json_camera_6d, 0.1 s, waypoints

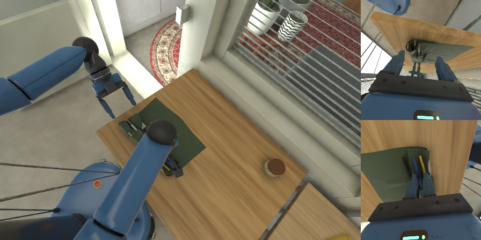R -66 131 646, -9 43 90, -73 59 -36, 15. L -215 -43 678, 37 80 47, 75 -56 35, 80. Base. Camera 679, 9 -43 -90
{"right": {"position": [-0.066, 0.131, 0.646], "rotation": [0.682, 0.686, -0.256, -0.726, 0.588, -0.358], "gripper": 0.015}, "left": {"position": [-0.215, -0.043, 0.678], "rotation": [-0.544, -0.221, 0.809, 0.752, -0.556, 0.354], "gripper": 0.080}, "base": [0.000, 0.000, 0.000]}

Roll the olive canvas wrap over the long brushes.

{"right": {"position": [-0.067, 0.134, 0.649], "rotation": [0.681, 0.686, -0.257, -0.726, 0.586, -0.359], "gripper": 0.015}, "left": {"position": [-0.213, -0.043, 0.678], "rotation": [-0.547, -0.226, 0.806, 0.754, -0.551, 0.357], "gripper": 0.080}, "base": [-0.001, 0.000, 0.000]}
